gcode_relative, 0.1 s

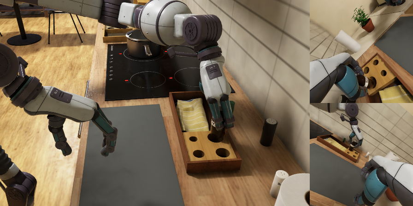R 573 -170 1053, 9 3 -100, 96 26 10, 68, tips 21 13 154, 30 102 155, 6 102 154. L 864 70 1011, 25 9 -96, -34 94 0, 36, tips 21 -28 153, 30 -85 154, 6 -84 154. Base. Camera 840 -619 1483, -19 82 -53, 97 23 0

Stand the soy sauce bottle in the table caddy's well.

T2 G91 G1 X-1.2 Y-0.9 Z-2.0 A0.0 B0.0 C0.0 S21.0
